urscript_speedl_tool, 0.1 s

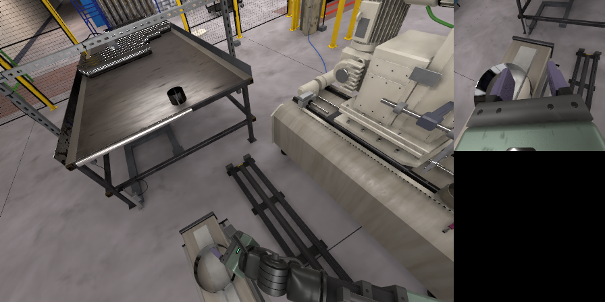R -132 607 156, -74 43 52, 57 0 82, 60. Base. Camera 1525, -15 75 64, 98 19 0

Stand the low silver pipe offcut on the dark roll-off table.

speedl(in_tool([-0.006, -0.022, -0.010, 0.00, 0.00, 0.00]), a=5)
rq_move(92)
set_base([0.000, 0.000, 0.00])
